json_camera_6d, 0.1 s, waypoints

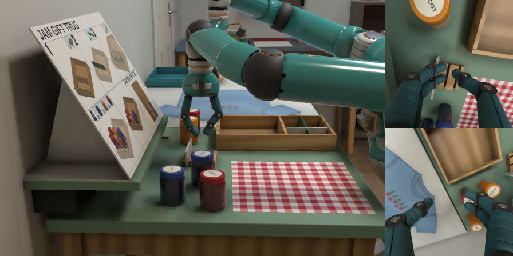R 74 -162 1381, 1 95 30, -43 27 -86, 58, tips 0 -38 145, 12 37 146, -12 37 146. L 22 3 1202, 1 96 30, 100 -2 3, 9, tips 0 14 145, 12 -12 147, -12 -12 147. Base. Camera 427, -1 -96 -29
{"right": {"position": [0.074, -0.162, 1.381], "rotation": [0.901, 0.117, -0.417, -0.433, 0.273, -0.859], "gripper": 0.058, "thumb": [0.000, -0.038, 0.145], "index": [0.012, 0.037, 0.146], "middle": [-0.012, 0.037, 0.146]}, "left": {"position": [0.022, 0.003, 1.202], "rotation": [-0.031, -0.295, 0.955, 1.000, -0.016, 0.027], "gripper": 0.009, "thumb": [0.000, 0.014, 0.145], "index": [0.012, -0.012, 0.147], "middle": [-0.012, -0.012, 0.147]}, "base": [0.000, 0.000, 0.000]}

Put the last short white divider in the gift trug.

{"right": {"position": [0.074, -0.162, 1.381], "rotation": [0.902, 0.114, -0.416, -0.431, 0.269, -0.861], "gripper": 0.058, "thumb": [0.000, -0.038, 0.145], "index": [0.012, 0.037, 0.146], "middle": [-0.012, 0.037, 0.146]}, "left": {"position": [-0.004, 0.006, 1.194], "rotation": [0.117, -0.297, 0.948, 0.993, 0.024, -0.115], "gripper": 0.009, "thumb": [0.000, 0.013, 0.145], "index": [0.012, -0.011, 0.146], "middle": [-0.012, -0.011, 0.146]}, "base": [0.000, 0.000, 0.000]}
